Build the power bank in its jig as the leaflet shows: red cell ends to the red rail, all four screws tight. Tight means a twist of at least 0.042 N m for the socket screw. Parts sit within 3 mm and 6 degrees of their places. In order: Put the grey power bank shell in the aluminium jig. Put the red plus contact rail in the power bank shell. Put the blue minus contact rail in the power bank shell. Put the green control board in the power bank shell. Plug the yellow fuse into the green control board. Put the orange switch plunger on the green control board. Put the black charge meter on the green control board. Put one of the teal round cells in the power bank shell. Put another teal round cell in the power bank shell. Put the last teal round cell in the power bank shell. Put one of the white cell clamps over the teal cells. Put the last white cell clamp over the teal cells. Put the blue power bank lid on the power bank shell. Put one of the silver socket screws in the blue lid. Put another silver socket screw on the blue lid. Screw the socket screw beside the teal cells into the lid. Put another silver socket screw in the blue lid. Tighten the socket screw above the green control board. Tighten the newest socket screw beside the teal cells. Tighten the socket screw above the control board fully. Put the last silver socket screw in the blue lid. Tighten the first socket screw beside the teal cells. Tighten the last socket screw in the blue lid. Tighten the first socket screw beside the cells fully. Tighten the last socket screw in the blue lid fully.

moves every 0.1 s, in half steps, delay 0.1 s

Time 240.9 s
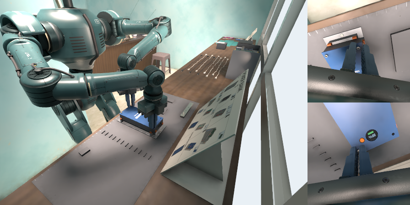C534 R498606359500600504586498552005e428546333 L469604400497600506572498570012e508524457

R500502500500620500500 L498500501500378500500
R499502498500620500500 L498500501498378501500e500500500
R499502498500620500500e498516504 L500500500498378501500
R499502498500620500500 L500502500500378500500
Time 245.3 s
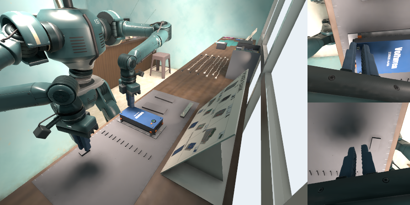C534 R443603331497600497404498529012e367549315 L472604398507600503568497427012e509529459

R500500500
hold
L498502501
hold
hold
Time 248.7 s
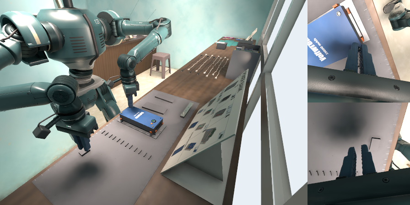C534 R442603331497600497404498529012e368549315 L467604398493600500476498597006e508524457

L500500500500594500500
L500500500500592500500e499494498
L502500499500580500500
L502500499500564500515
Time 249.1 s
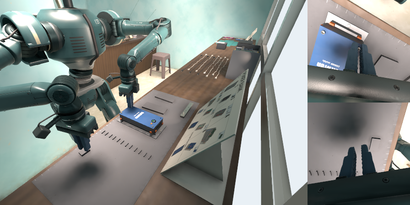C534 R442603331497600497404498529012e368549315 L468604399494600504539498592006e508524457

L500500500500538500506
hold
L500500500
hold
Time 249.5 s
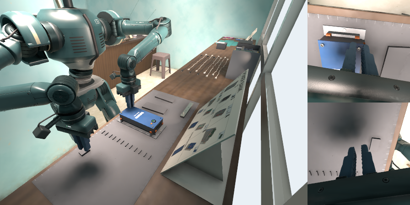C534 R442603331497600497404498529012e367549315 L468604400496600506559498580012e508524457

hold
L500498500
L500488500
L503478500500496500500
L512480499500484500500
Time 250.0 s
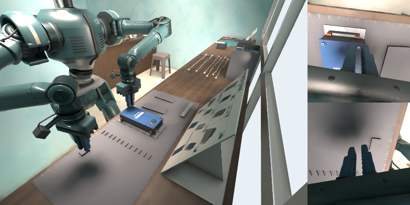C534 R442603331497600497404498529012e368549315 L469602400496600506558498581012e508523457

L522490499500470500505
L534498499500450500500
L547500499500432500500
L563500497500414500500e508494524
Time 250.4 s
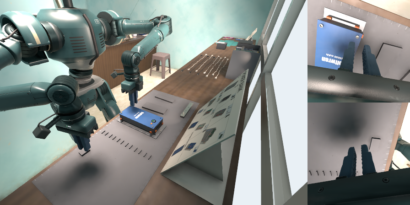C534 R442603331497600497404498529012e368549315 L475601399494600504528498596017e509522461

L576500498500398500500
L582500496500390500500
L583502497500384500500
L586504498500382500500
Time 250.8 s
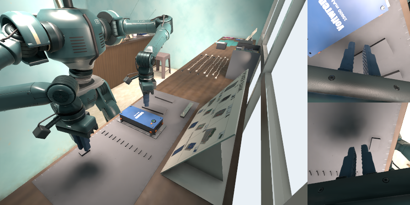C534 R442603331497600497404498529012e367549315 L491601396493600498452498588017e511522466

L586506500500380500500
L587508499500380500500e502502506
L587510499500382500500
L588512496499382498500
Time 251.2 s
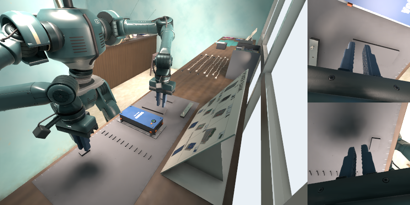C534 R442603331497600497404498529012e367549315 L510602394496600493402497520017e511524467

L583518497502384499500
L578518496502392499500
L569518498499402498500
L559514498499418498500
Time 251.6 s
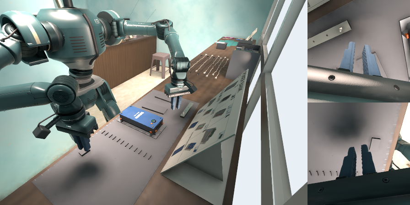C534 R442603331497600497404498529012e367549315 L528606393502600493417498444017e511527465

L544510499500438500500
L530506497500458500500
L517504500500474497500
L508502501
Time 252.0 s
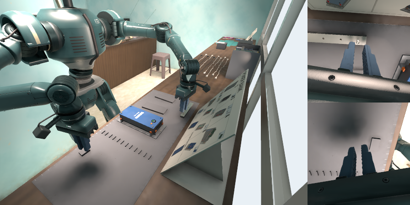C534 R442603331497600497404498529012e368549315 L536608393504600494441498419017e510530462

hold
L502500499500500500500
hold
hold
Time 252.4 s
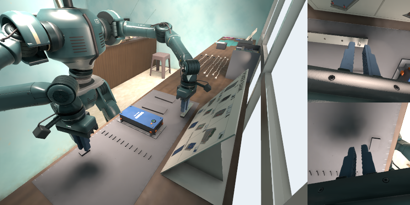C534 R442603331497600497404498529012e368549315 L537608393505600494442498418017e510530462

L500506500
L500512500
L500514500
L500514500
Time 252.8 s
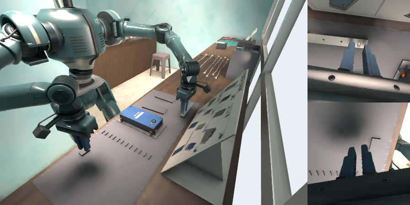C534 R442603331497600497404498529012e368549315 L537610393505600494442498419017e510531462

L502512499
L502508499
hold
hold
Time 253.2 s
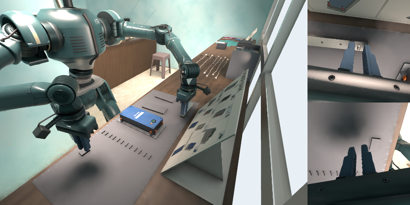C534 R442603331497600497404498529012e368549315 L537611393505600494442498419017e509532461

L498500501500500500483
hold
L500500500
hold
hold
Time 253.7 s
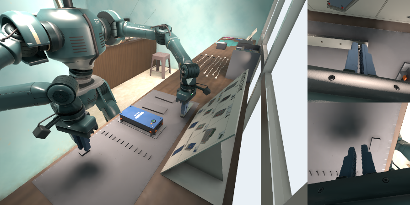C534 R442603331497600497404498529012e368549315 L537611393505600494442498418005e509532461

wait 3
R505498514 L498486501
R511496532 L496468498500496500500
R522498561 L491446492500482500500
R532498589 L484436485500466500500e498454497
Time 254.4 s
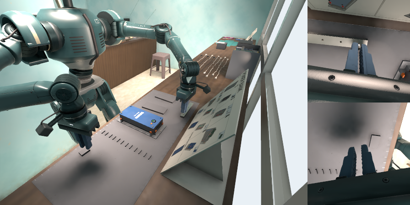C534 R444602335497600497404498529012e372551315 L536607393505600495444498417005e510528462

R539500608 L471450479500444500500
R543500616 L458472474500426500500
R545504622 L449490469501412502500
R548504619 L446498466500402500500
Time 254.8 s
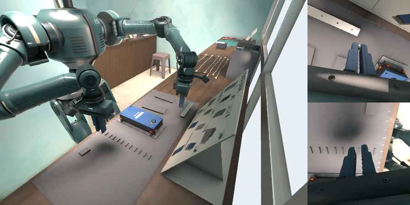C534 R452602358497600497404498529012e391560319 L530598389507600497485498401005e508522459

R546500613e606518540 L445502464500396500500
R538496599e594496534 L443500465498398501500
R527496572 L442500464498398501500
R517502545 L446500466500402500500
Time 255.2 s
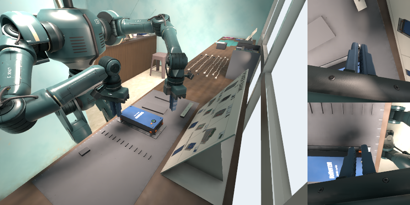C534 R461602380497600496404498529012e410562327 L519598383507600502555498416005e505519453

R509502521 L453498468500412500500
L463498475500428500500
R501500502 L474500482500450500500
L484500489500470500500
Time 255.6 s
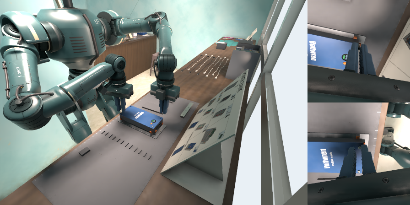C534 R463602384497600497404498529012e412563329 L509598379505600506592498461005e502518447

L494500495500486500500
L499500498500494500500
hold
hold
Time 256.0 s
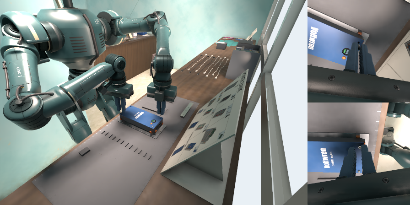C534 R463602384497600497404498529012e412563329 L508598378504600506595498470005e501518446

R497506500500520500500 L500504500
R496512501500536500500 L500508500
R497514502500528500500 L499510498
R498512501 L500508500
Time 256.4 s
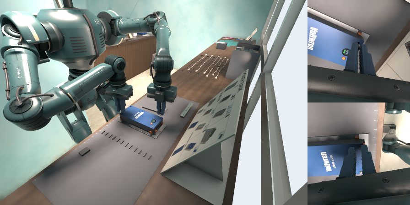C534 R462604384497600497410498544012e411565329 L508599378504600506595498470005e501518446

R498510501 L500508500
R500508500500500500500 L501506502
R500504500 L500504500
hold
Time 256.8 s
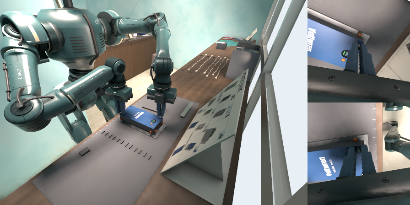C534 R462606384497600497411498545012e411566330 L508600378504600506595498470005e501519446

hold
L500500500
hold
L500504500
L500506500
L500508500
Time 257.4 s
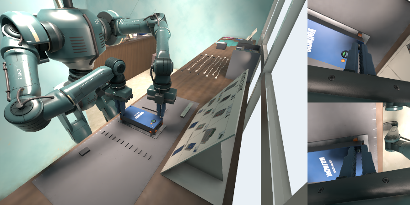C534 R462606384497600497411498545012e411566330 L508601378504600506595498470005e501520446

L500506500
L500508500
L500508500
L500508500
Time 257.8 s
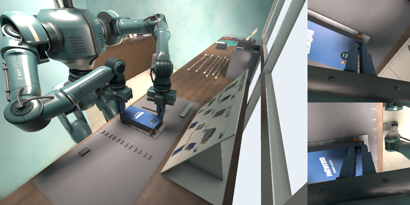C534 R462606384497600497411498545012e411566330 L508603378504600506595498470005e501520445

L500506503
L501506502
L500506500
L500500500
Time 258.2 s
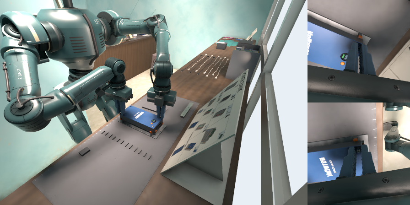C534 R462606385497600497411498545012e411566330 L508604378505600506595498470005e501521445

hold
hold
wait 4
R500500500500496500500 L500502500500504500500
R500500500500470500500 L500502500500530500500
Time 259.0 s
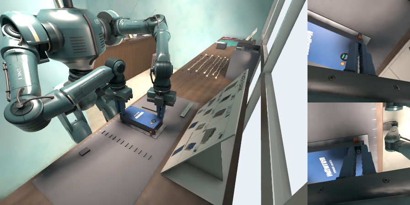C534 R462606385497600497410498544012e411566330 L508603378505600506595498469005e501521445

R502500499500438500500 L500502500500560500500
R500498497500408500500 L501502502500590500500
R500498500500390500500 L501500502500610500500
R500498500500380500500 L500502500500618500500
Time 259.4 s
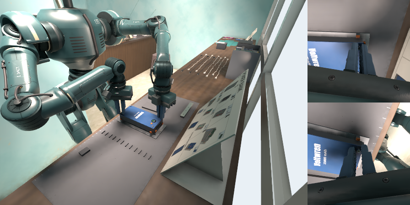C534 R461606385499600496401498486012e412562328 L508604376507600502561497421005e502523446

R501500502500378500500 L500502500500618500500
R500502500500378500500 L500500500500620500500
R500500500500378500500 L500500500500620500500
R500500500500378500500 L500500500500620500500
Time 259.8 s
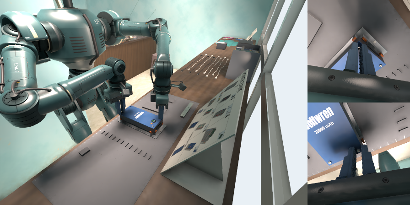C534 R460606385502600496448498415012e413556326 L508604374506600496480498402005e503525447

R500500500500378500500 L500502500500620500500
R500500500500378500500 L500502500500620500500
R500500500500378500500 L501502502500620500500
R500500500500378500500 L501502502500620500500
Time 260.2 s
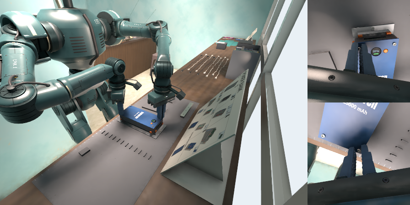C534 R459606383504600499532498405012e414552324 L506604373501600493412498452005e503527448

R500500500500376500500 L500502500500620500500
R500500500501378502500 L500502500500620500500e499500498
R500500500500378500500 L500502500500620500500
R500500500500378500500 L503502500500620500500
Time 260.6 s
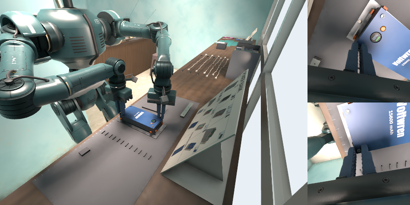C534 R460606382503600503594498465012e415548324 L504604374495600494407498536005e503528448

R499498498500376500500 L503502500500620500500
R500498500500378500500 L503500500500620500500
R502500499500378500500 L503500500500620500500
R500502500500378500500 L502500499500620500500
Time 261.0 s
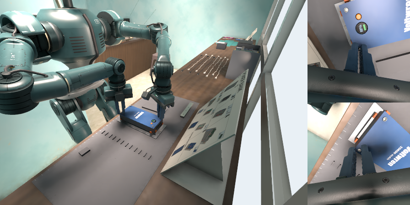C534 R461606381500600504586498550012e416544323 L503604376492600500467497594005e504530448

R500500500500376500500 L502500499499620498500
R500500500500378500500e507476500 L500500500499620498500
R500500500498380501500 L500500500500620500500
R500500500498376501500 L499500498500622500500
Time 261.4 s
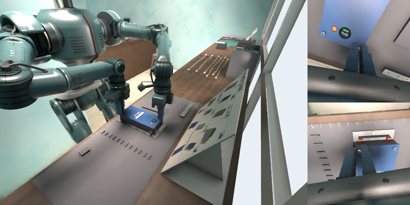C534 R462606382497600502516498599012e417540323 L505604378495600505550498586005e504531449

R500500500500380500500 L499498498500618500500
R500502500500396500500 L499498498500602500500
R500502500500424500488 L500498500500574500515
R501500502500484500500 L500498500500516500506
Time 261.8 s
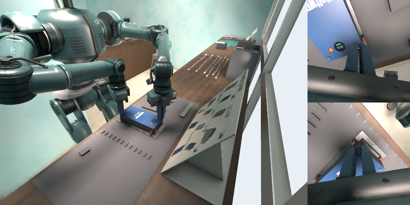C534 R463606383496600499445498584007e417537323 L506604378500600507595498532009e504532449

R500500500500544500500 L500498500500456500500e499492496
R500500500500588500500 L500500500500412500500
R500500500500612500500 L501500502500388500500
R500498500500620500500 L498498501498380501500
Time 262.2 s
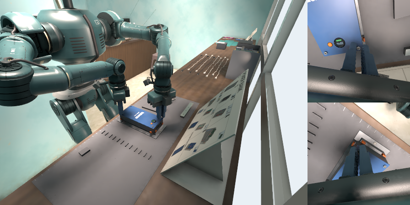C534 R463606382496600501494498600005e417540323 L505603378496600506567498575011e504531449

R500498500500624500500 L500498500500378500500
R500500500500624500500 L500500500500376500500
R500500500500624500500e496512501 L500502500500376500500
R500500500500622500500 L498500501500378500500
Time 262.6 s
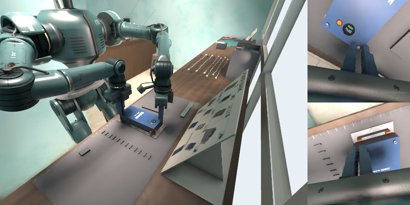C534 R461606381499600504574499568005e416543323 L504603376493600501485498599011e504530449

R500500500500622500500 L500500500500376500500
R499500498500622500500 L499502498500378500500
R499500498500624500500 L500502500500378500500e500490497
R499500498500622500500 L500500500500378500500
